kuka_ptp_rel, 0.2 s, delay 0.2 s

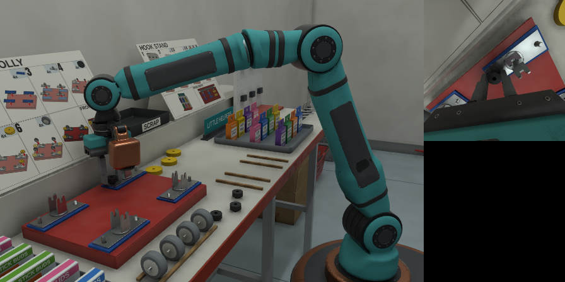R joints -36 18 86 1 76 -116, 684 458 56, -1 1 -100, -47 -88 -1, 28. Base. Camera 38 1196 447, 41 -86 -30, -90 -43 -2

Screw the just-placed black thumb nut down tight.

PTP_REL {A1 -0.05, A2 0.00, A3 0.02, A4 -0.16, A5 -0.07, A6 22.88}
GRIP(17.0)
